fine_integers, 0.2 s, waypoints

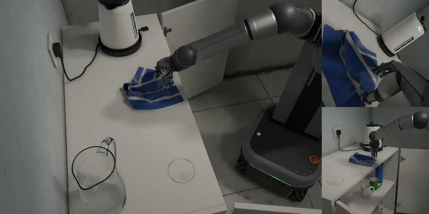R 449 -506 820, -1 -1 -100, -37 -93 2, 62, tips 13 2 105, 18 76 106, 3 77 105, -10 77 102. Camera 1132 -78 1654, -52 -34 -78, -54 84 -1
44901,-50647,81970,30683,-5956,-67,6156,1256,223,10466,1761,7621,10560,345,7657,10528,-1040,7740,10224

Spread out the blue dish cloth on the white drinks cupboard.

44910,-50647,81359,30684,-5958,-66,6157,1279,231,10462,1757,7681,10557,346,7678,10530,-1044,7719,10225
